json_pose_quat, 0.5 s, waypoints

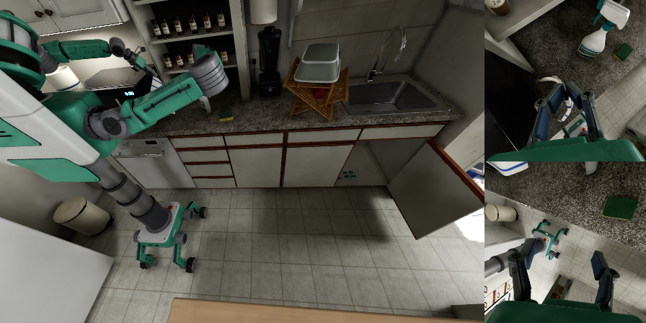R 435 -450 1134, 9 35 -93, 14 -93 -33, 89. L 617 -125 1192, 38 -37 -85, -44 -88 18, 3. Base. Camera -465 -813 1581, 65 14 -75, 8 -99 -12
{"right": {"position": [0.435, -0.450, 1.134], "rotation": [0.173, -0.982, -0.059, -0.056], "gripper": 0.089}, "left": {"position": [0.617, -0.125, 1.192], "rotation": [0.146, 0.941, -0.201, 0.232], "gripper": 0.003}, "base": [0.000, 0.000, 0.000]}

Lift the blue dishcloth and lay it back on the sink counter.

{"right": {"position": [0.435, -0.449, 1.134]}, "left": {"rotation": [0.145, 0.940, -0.201, 0.232], "gripper": 0.000}}
